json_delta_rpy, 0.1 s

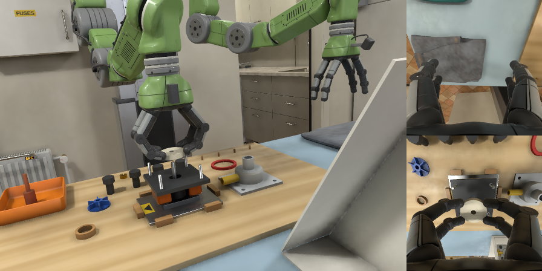R 571 -136 108, 0 0 -100, 0 100 0, 30, tips 19 -24 130, 18 22 130, -18 23 130, -18 -25 131. L 478 386 153, 0 0 -100, 0 -100 0, 126, tips 18 74 147, 18 -74 147, -18 -74 147, -18 74 147. Base. Camera 1091 -290 280, -89 38 -25, 41 91 -9

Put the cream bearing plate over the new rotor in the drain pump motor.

{"right": {"position": {"x": 0.5, "y": 0.4, "z": -1.5}, "grip": 0.12}}
